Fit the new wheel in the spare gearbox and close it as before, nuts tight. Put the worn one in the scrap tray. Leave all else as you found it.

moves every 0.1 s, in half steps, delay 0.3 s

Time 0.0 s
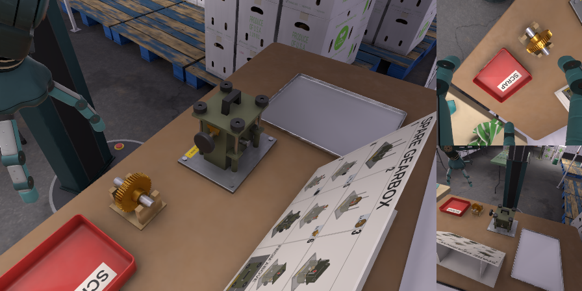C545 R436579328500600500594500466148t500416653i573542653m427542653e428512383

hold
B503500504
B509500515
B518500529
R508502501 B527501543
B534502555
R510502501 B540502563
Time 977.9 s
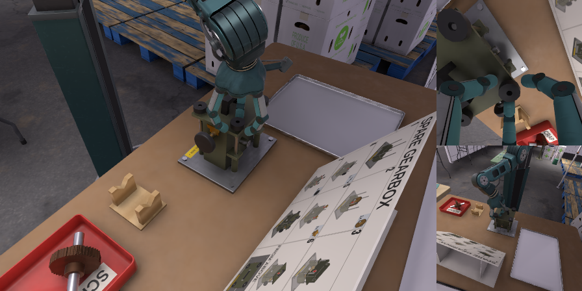C545 R511601370500600500482500402032t500476652i521512653m479512653e478523408

Rt500521489i473484482m527484482
Rt500516493i479488488m522487488
R500498502500510500500
R500498502500526500500
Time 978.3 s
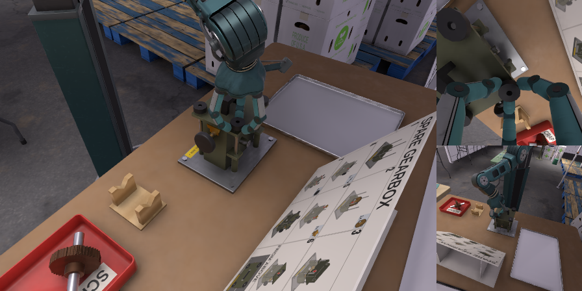C545 R511602370500600500482500402025t500480651i518510651m482510652e478523408

R500498502500538500500m521487487
R500498502500544500500
R502498502498546500500
R502498500498548500500t500517492i477487487m523487486
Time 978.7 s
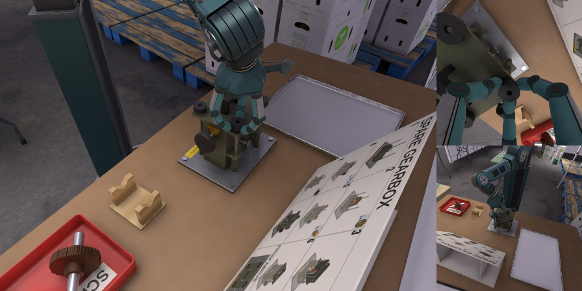C545 R510602370500600500469500405025t500480651i518510651m482510652e475526410

R500498500500548498500t500519490i475485484m526485483
R502498502500550498500t500522488i472484481m529483480
R502498502500554500500t500520490i475485484m526485483
R500498500500556500500t500517492i478487487m523487486
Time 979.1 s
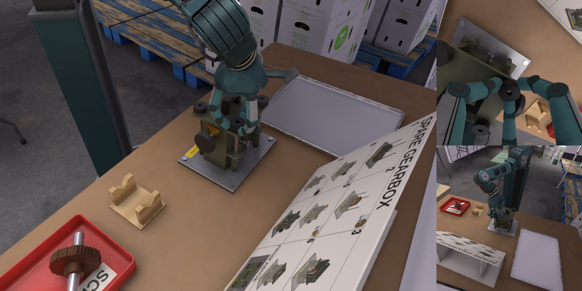C545 R510602370499600500438500422024t500480651i518510651m482510652e471533415

R500498500498558500500t500519490i475485484m526485483
R500498500498560500500t500516492i479488488m521487487
R500498500498548498500
R500498500500524498500
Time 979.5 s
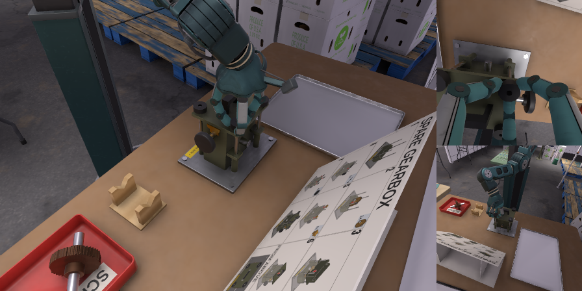C545 R510602370500600501411500454024t500480651i518510651m482510652e467540422

hold
hold
hold
hold
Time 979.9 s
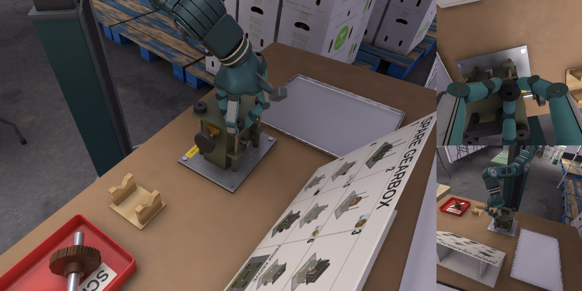C545 R510602370500600500402500480024t500480651i518510651m482510652e465542426

Rt500508497i489493495m511493495
Rt500501500i499500500m501500500
Rt500499500i501500500m499500500
Rt500499500i501501500m499501500
Rt500498499i501501499m499501499
Rt500498499i502501499m498501499
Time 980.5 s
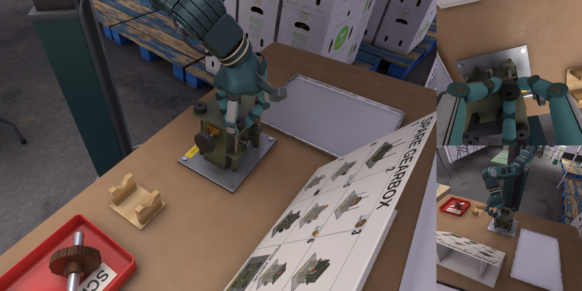C545 R510601370500600500402500480027t500479652i519511652m481511653e465542426

Rt500492500i507504500m493504500
Rt500493501
hold
Rt500498501
R500500502500492500500
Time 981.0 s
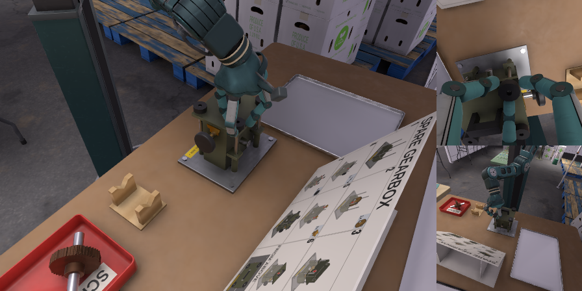C545 R510601370500600500402500480041t500471652i525514652m475515652e465542426

R500500500500480500500t500499500
R500500500500464500500
R498500500500446500500
R500500500500438500500
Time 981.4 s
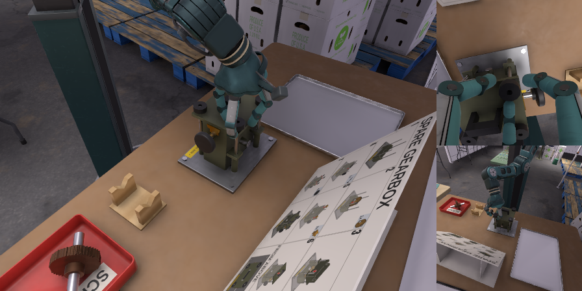C545 R510601370500600500404500473046t500469653i527515652m473516653e465542425

R500498498500438502500
R500498500500442502500
R500500500500444500500
R500500502500446500500
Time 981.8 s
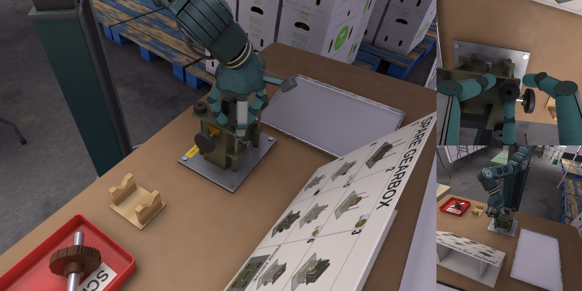C545 R510601370500600500424500435046t500469652i527516652m473516653e469536418

R500500500500448500500
R500500500500450500500
R500498500500454502500
R500498500502466502500
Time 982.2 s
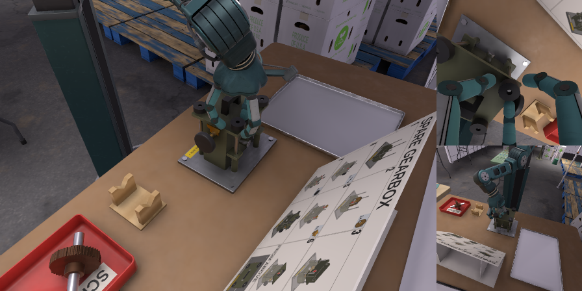C545 R510601370500600499458500409046t500469652i527516652m473516653e474529412

R502498500502484500500
R500500500500496500500
hold
hold
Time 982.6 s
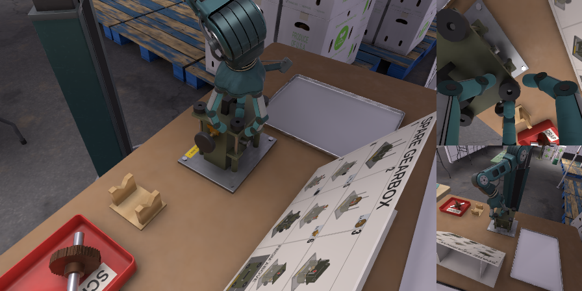C545 R511601370500600500482500402046t500469652i527516652m473516653e477523408

Rt500505500i496498500m505497500
Rt500511500i491495500m510494500
Rt500511500i490494500m511494500
Rt500502499i497498499m504498498
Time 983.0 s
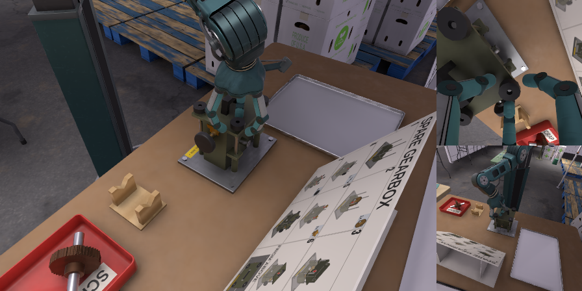C545 R510601370500600500482500402044t500470652i526515652m473515653e477523408

Rt500509495i488493494m512493493
Rt500519490i477487485m522487485
Rt500521490i474485484m524486485
Rt500516493i480488489m519489490
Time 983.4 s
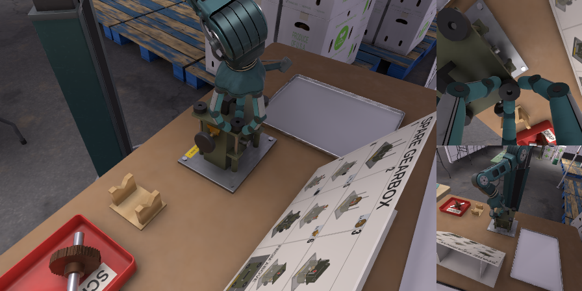C545 R510601370500600500482500402028t500477652i520511652m482510651e477523408

R500496500500510500500
R500496500500526500500m519489489
R500498500498538500500
R500498498498544500500
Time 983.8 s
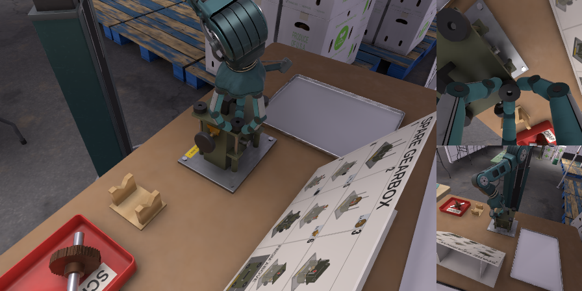C545 R511602370500600500479500402025t500479651i518511651m483510651e477523408

R500498498500546498500
R500498500500548498500t500517492i479488487m521488487
R500498500500550500500t500515493i481488489m519488489
R500498500500550500500
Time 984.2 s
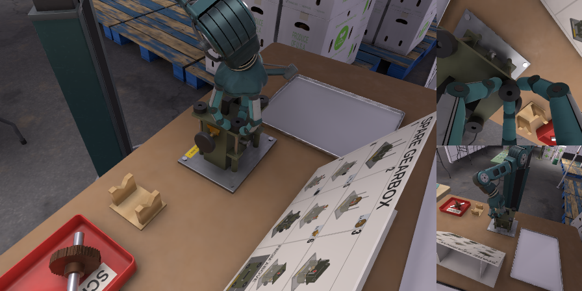C545 R511602370500600500449500414025t500479651i518510651m483510651e473530413

R500498500498552498500
R500496500498554498500
R500496500500558500500
R500498500500562500500
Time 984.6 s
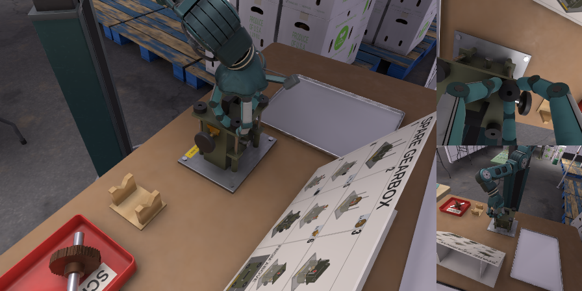C545 R511602370500600500420500440025t500479651i518510651m483510651e468537419

R500496500500548500500
R500496500498522498500
R500498500498506500500
hold
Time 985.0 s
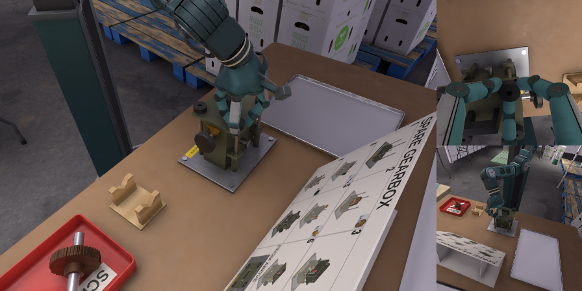C545 R511601370500600501403500478025t500479651i518510651m483510651e465542426

hold
Rt500508497i490494495m510494495
Rt500499500i499500500m501500500
Ri501500500m499500500
Rt500499500i501501500m499501500
Rt500498500i502501500m499501500
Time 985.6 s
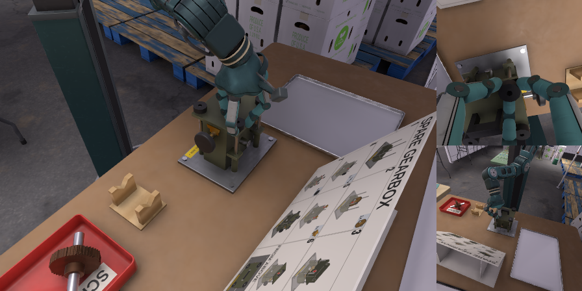C545 R511601370500600500402500480025t500479651i518511651m482510651e465542426

Rt500497500i502501500m498501500
Rt500493500i506503500m494504500
hold
Rt500495501i505503501
hold
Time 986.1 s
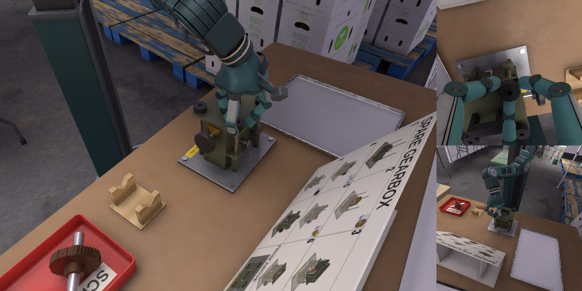C545 R511601370500600500402500480032t500475652i521512652m479512652e465542426

R498500500500492500500m499501501
R498500500500480500500
R500500500500464500500
R500500500500446500500
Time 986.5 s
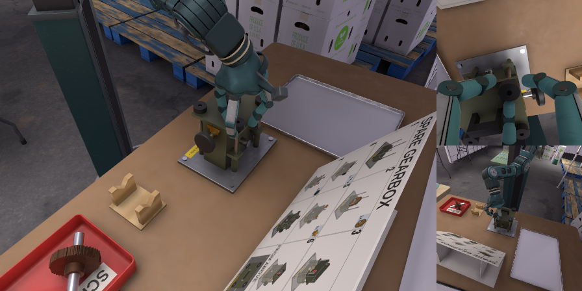C545 R511601370500600500402500480044t500469652i526515653m474515652e465542426

R500500500502438500500
R500500500502438500500
R502500500500442500500
R502498500500444500500
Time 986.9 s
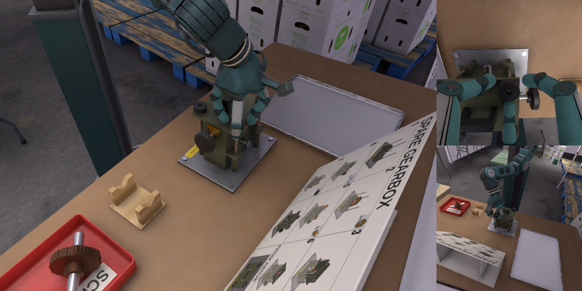C545 R510601370500600499414500449045t500469653i527515653m473516653e468537420

R500500502500446500500
R500500500500448500500
R500500500500450502500
R500500500500452502500
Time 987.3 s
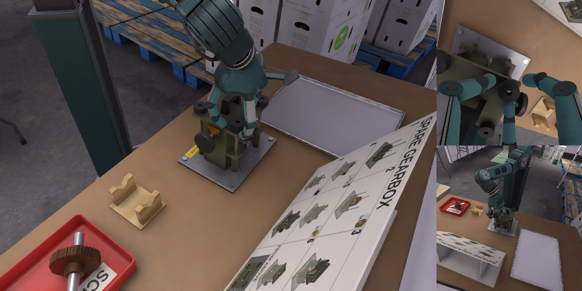C545 R511601370500600500444500417045t500469653i527515653m473515653e472531413

R500498500500466500500
R500498500500484500500
hold
hold
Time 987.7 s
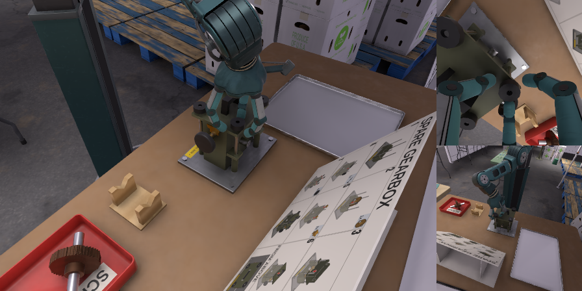C545 R511601370500600500478500402045t500469653i527515653m473515653e477524409

hold
Rt500506500i495497500m506497500
Rt500511500i490494500m511494500
Rt500507500i495497500m505497500
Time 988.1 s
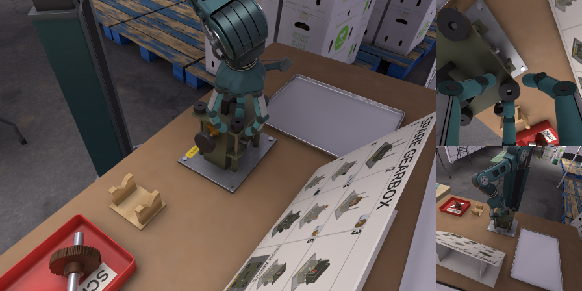C545 R510601370500600500482500402045t500469653i527515653m473515653e477523408

Rt500508497i490494495m510494495
Rt500515493i480489489m520488488
Rt500518491i477487486m524486485
R500498500500510500500i478487488m522487487
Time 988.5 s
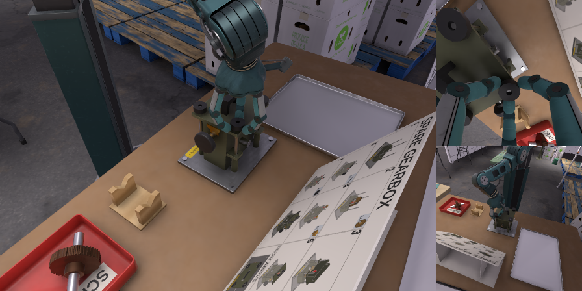C545 R511601370500600500482500402028t500478652i519511652m480511653e477523408

R500498502500528500500t500517492m522487487
R500498502500540500500t500518491i478487487m523487486
R500498502500542500500i477487486
R500498502500544500500t500519490i475486484m525485484
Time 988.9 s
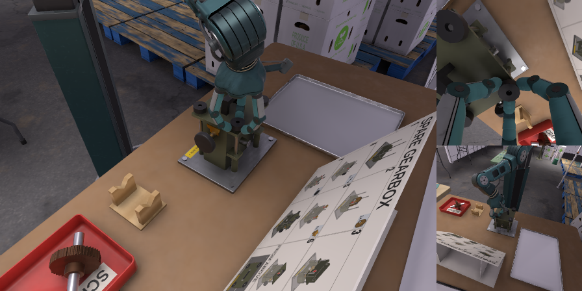C545 R510602370500600500472500404024t500479651i518510651m482510651e476525409

R502498502500548500500t500521489i474485483m527484483
R500498502500550498500t500522488i472484481m528483481
R500498502500550498500t500524487i471483479m530482479
R502498502500552500500
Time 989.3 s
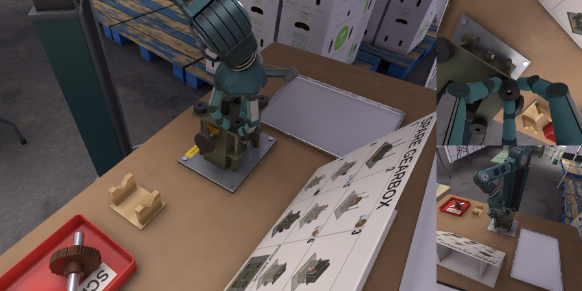C545 R510602370499600500441500419024t500480651i518510651m482510651e472532414

R502498500500554500500
R502498500498558500500
R502498500498562500500
R502498500498550498500
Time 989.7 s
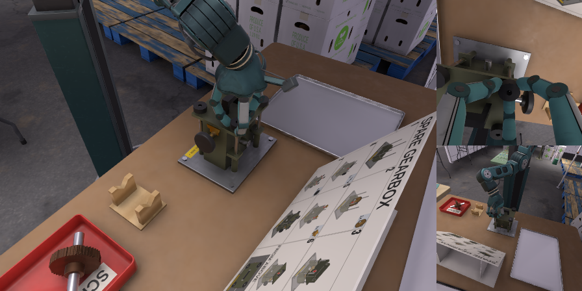C545 R510602370500600501414500448024t500480651i517510651m482510651e468538420

R502498500500524498500
hold
hold
Rt500518491i477487486m523486486
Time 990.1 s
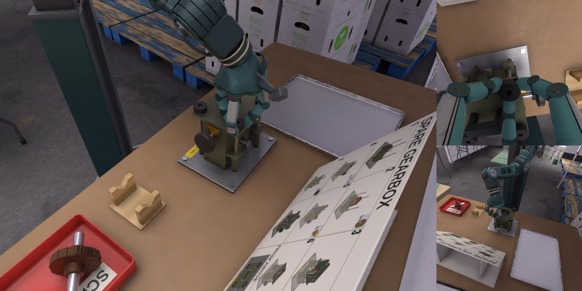C545 R510602370500600500402500480024t500480651i518510651m483510651e465542426

Rt500506497i492495496m508495496
Rt500499500i501500500m499500500
Rt500499500
Rt500498500i501501500m499501500
Rt500498500i501501500m499501500
R500500500t500494500i505503500m495503500
Rt500493500i507504500m493504499
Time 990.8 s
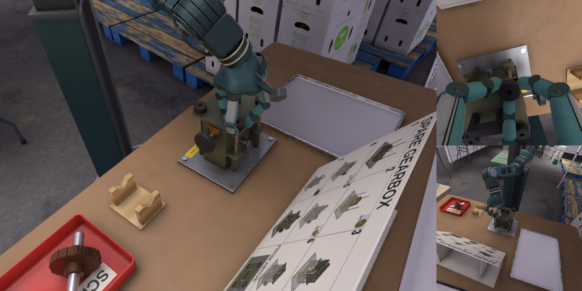C545 R511601370500600500402501481029t500478651i520511652m480512652e465542426

Rt500494501m494504500
hold
R498500500500498500500t500498501i501501501m499501501
R498500500500486500500
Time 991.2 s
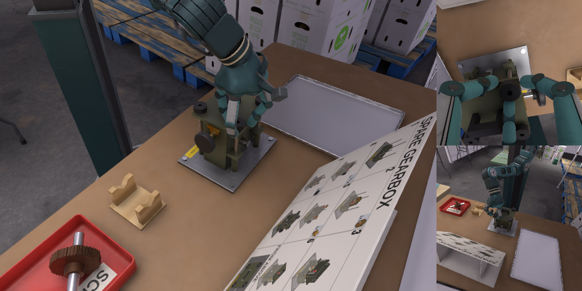C545 R511601370500600500402500480043t500471652i526515652m474515652e465542426

R500500500500472500500
R500500500500454500500
R498500500500440500500
R500500498500438500500
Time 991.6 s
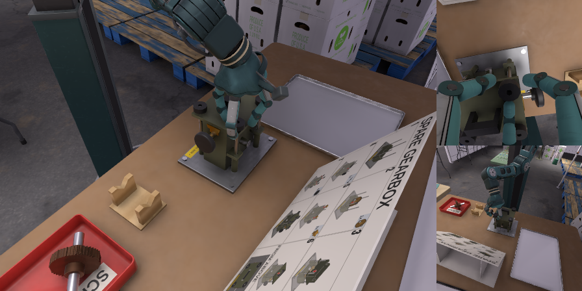C545 R511601370500600500405500470046t500469653i527516653m473516653e466541424

R500498500500440502500
R500498502500442502500
R500500500500446500500
R500500500500448500500
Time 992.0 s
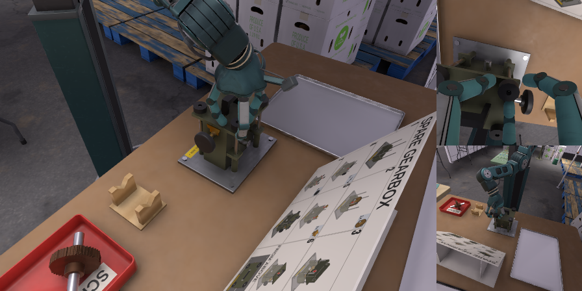C545 R510601370500600500428500430046t500469653i527516653m473516653e470535417

R502500502500450500500
R502500500500450500500
R502498500500456500500
R500498500500474502500
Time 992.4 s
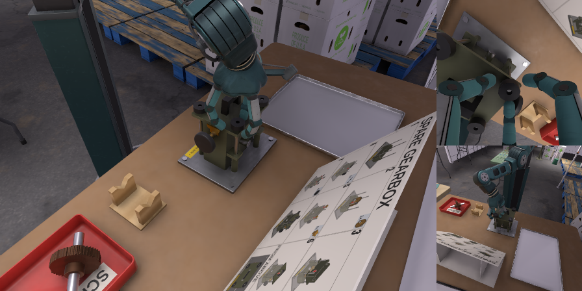C545 R510602370500600500462500408046t500469653i527516653m473516653e474528411

hold
hold
hold
Rt500506500i495497500m505497500
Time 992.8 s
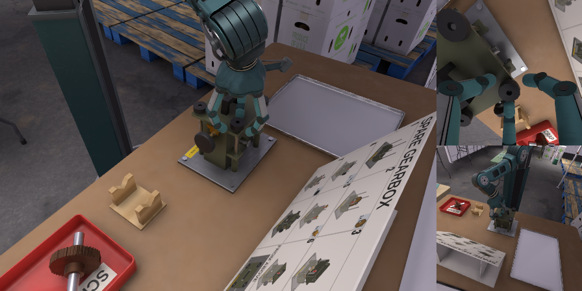C545 R511601370500600500482500402046t500469653i527516653m473516653e478523408

Rt500512500i490494500m510494500
Rt500512500i490494500m511494500
Rt500507497i490494496m509495496
Rt500515492i481489489m518489489
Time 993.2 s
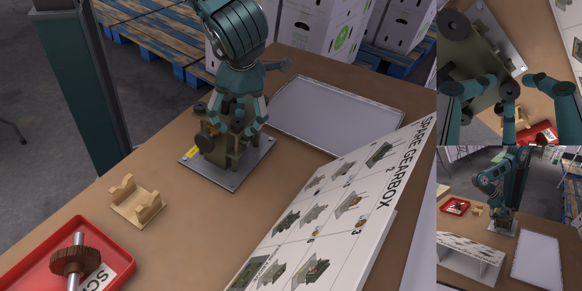C545 R510601370500600500482500402036t500474653i523513653m476514653e478523408

Rt500523487i471483480m527484481
R500498500500510500500t500524487i470483479m528484480
R500498500500526500500t500518491i477487486m522487487
R498498498500538498500t500516492i480488487m520488488
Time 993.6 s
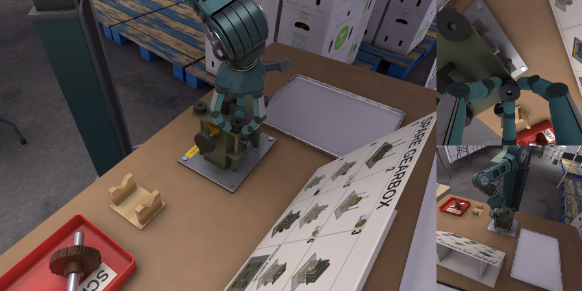C545 R511602370500600500482500402025t500479651i518510652m482510651e478523408

R498498498500544498500
R498498500500546500500t500517491i478487486m522487487
R498498500500548500500t500520489i475485483m525485484
R498496500500550500500t500522488i472484481m527484482
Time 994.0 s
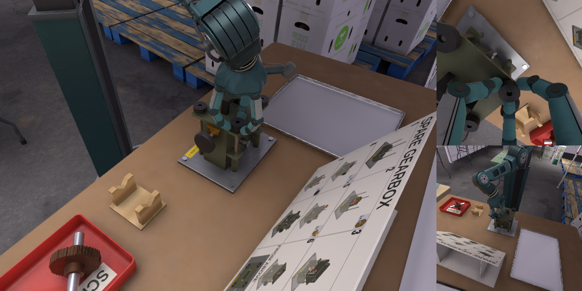C545 R511602370500600500457500410024t500480651i518510652m482510651e474528411

R498496500500552500500t500523487i471483479m529483480
R498496500500552500500
R498496500498554500500
R498496500498558498500
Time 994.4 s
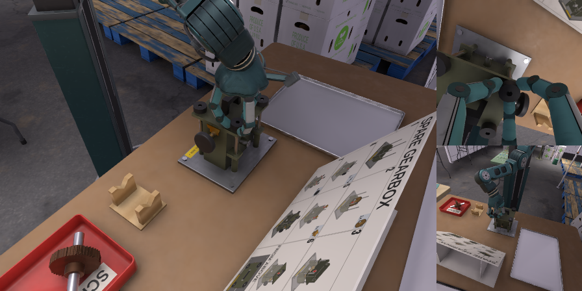C545 R511602370500600500427500432024t500480651i517510651m482510651e470535417

R498496500500562498500
R498496500500550500500
R498496500498524500500
hold
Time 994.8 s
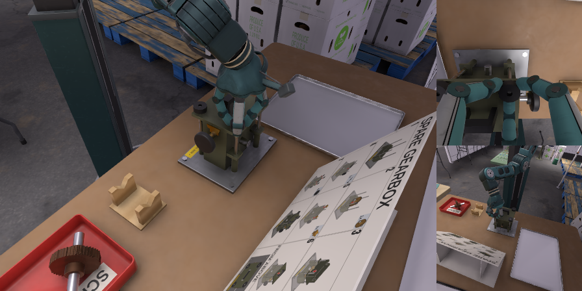C545 R511602370500600501405500470024t500480651i517510651m482510651e466541424

R500496500
hold
Rt500512495i484491492m516491492
Rt500499500i499500500m501500500
Ri501500500m499500500
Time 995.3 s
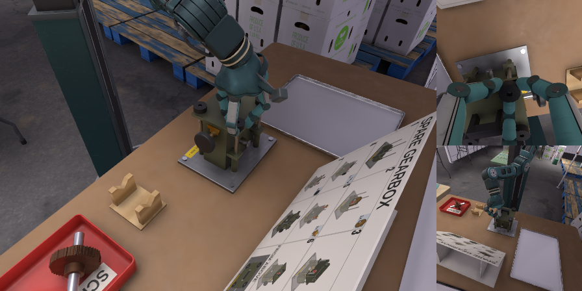C545 R511602370500600500402500480024t500480651i517510651m482510651e465542426

Rt500499500i501501500m499501500
Rt500499499i501501499m499501499
Rt500498499i502501499m499501499
Rt500492500i507504500m494503500
Rt500492501m494504501
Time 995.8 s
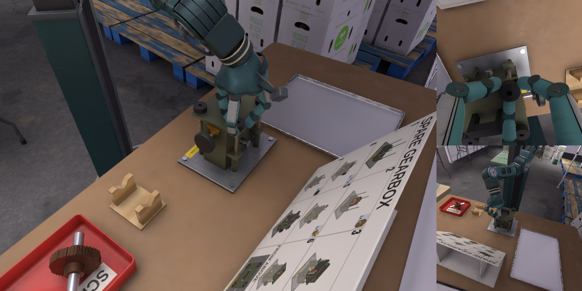C545 R511601370500600500402500480030t500477651i520511652m479512652e465542426

hold
hold
R498500500500494500500
R500500500500480500500
R500500500500462500500
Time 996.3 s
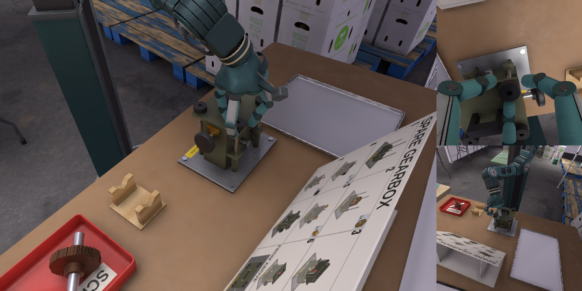C545 R511601370500600500402500480044t500470652i526515652m474515652e465542426

R500500500500446500500i501500500
R500500500502438500500
R500500500502438500500
R500500500500442500500
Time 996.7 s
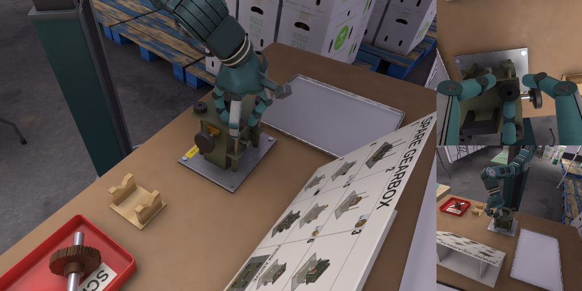C545 R511601370500600499409500460045t500469652i526515652m473515652e467539422

R500500502500444502500
R500500502500446502500
R500500500500448500500
R500500500500452500500
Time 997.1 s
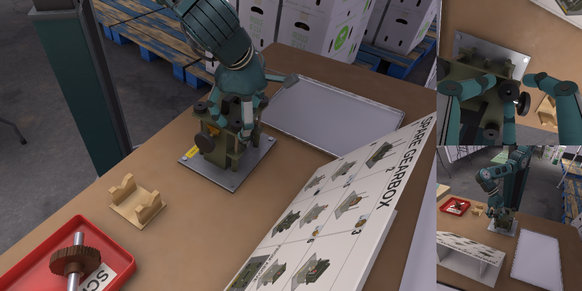C545 R511602370500600500436500423045t500469652i527516652m473515652e471532414

R500500500500454500500
R500500500500464500500
hold
R500498502
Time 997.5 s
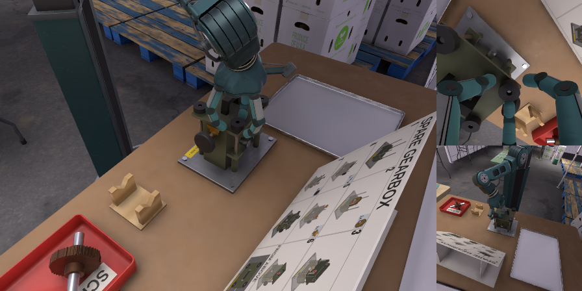C545 R511602370500600500470500404045t500469652i527516652m473515652e476525409

R500498502500500502500
hold
hold
hold
